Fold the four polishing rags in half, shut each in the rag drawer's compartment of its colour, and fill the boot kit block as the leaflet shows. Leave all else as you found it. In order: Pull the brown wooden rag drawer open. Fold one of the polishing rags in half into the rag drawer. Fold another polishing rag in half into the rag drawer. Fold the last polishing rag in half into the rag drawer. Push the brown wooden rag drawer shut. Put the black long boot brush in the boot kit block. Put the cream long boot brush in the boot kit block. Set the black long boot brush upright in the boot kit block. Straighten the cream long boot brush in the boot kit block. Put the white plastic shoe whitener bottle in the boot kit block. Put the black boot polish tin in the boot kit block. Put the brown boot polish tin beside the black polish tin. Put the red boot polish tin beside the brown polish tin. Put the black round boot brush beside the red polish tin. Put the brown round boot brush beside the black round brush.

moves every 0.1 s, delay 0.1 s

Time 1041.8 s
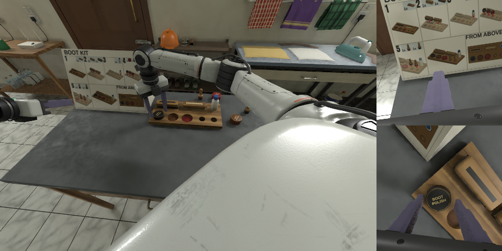C548 R466608367500600500583500556067e537546340 L378584360509554584599500489000e393555232 E460549

R523483498e524490505
R529485497
R536490496
R541495496
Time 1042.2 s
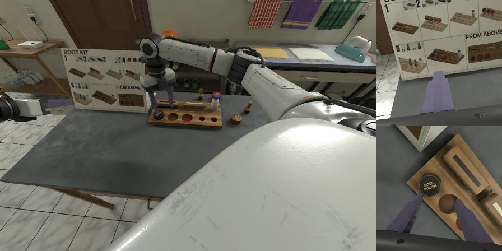C548 R477601366500600500584500555069e550542342 L378583360509554584599500489000e393555232 E460549

R544499495
R545500495499500500503
R545501496
R545501496499500499504
